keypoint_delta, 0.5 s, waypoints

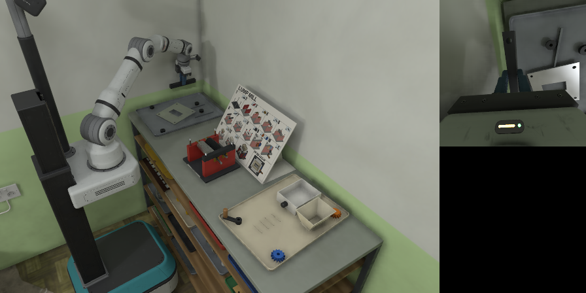R -217 888 1828, -12 97 19, 50 23 -83, 20. Base. Camera 1018, 0 60 80, 100 0 0

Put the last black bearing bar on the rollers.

R515449439512505481492495515 B500500500
